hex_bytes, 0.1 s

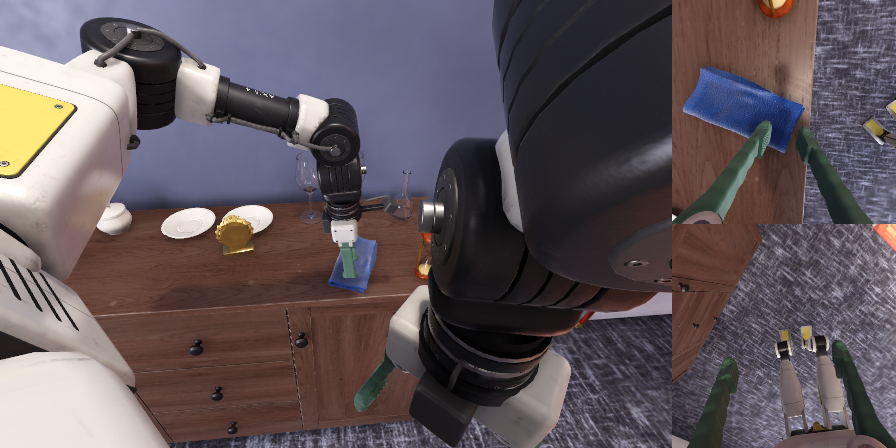R 86 337 117, 0 100 0, 77 0 -64, 124. L 33 521 542, 11 99 10, -5 11 -99, 35. Camera 1394, 0 60 80, 100 0 0

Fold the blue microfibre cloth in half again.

8008008008008008000007E383A8598118078ADB85
